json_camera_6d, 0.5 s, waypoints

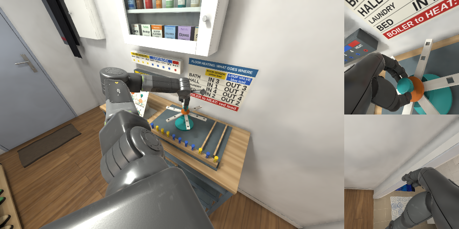R 572 28 9, -1 76 65, 90 -27 33, 96, tips 15 -12 123, 21 106 124, 4 106 125, -13 107 122, -28 104 102. L 91 -52 769, -1 76 65, -22 63 -75, 26, tips 15 -25 124, 24 -66 126, 7 -66 125, -9 -40 59, -21 -40 53. Base. Head 65 40. Camera 637, 0 -76 -65
{"right": {"position": [0.572, 0.028, 0.009], "rotation": [-0.428, -0.588, 0.686, 0.904, -0.274, 0.329], "gripper": 0.096, "thumb": [0.015, -0.012, 0.123], "index": [0.021, 0.106, 0.124], "middle": [0.004, 0.106, 0.125], "ring": [-0.013, 0.107, 0.122], "little": [-0.028, 0.104, 0.102]}, "left": {"position": [0.091, -0.052, 0.769], "rotation": [0.976, 0.147, -0.159, -0.216, 0.630, -0.746], "gripper": 0.026, "thumb": [0.015, -0.025, 0.124], "index": [0.024, -0.066, 0.126], "middle": [0.007, -0.066, 0.125], "ring": [-0.009, -0.040, 0.059], "little": [-0.021, -0.040, 0.053]}, "base": [0.000, 0.000, 0.000], "head": [1.131, 0.706]}

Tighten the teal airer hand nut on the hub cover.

{"right": {"position": [0.574, 0.029, 0.010], "rotation": [-0.428, -0.588, 0.686, 0.904, -0.274, 0.329], "gripper": 0.096, "thumb": [0.015, -0.012, 0.123], "index": [0.021, 0.106, 0.124], "middle": [0.004, 0.106, 0.125], "ring": [-0.013, 0.107, 0.122], "little": [-0.028, 0.104, 0.102]}, "left": {"position": [0.091, -0.051, 0.769], "rotation": [0.563, 0.535, -0.630, -0.827, 0.365, -0.429], "gripper": 0.011, "thumb": [0.015, -0.037, 0.121], "index": [0.023, -0.059, 0.124], "middle": [0.007, -0.061, 0.123], "ring": [-0.010, -0.042, 0.056], "little": [-0.021, -0.041, 0.051]}, "base": [0.000, 0.000, 0.000], "head": [1.130, 0.706]}
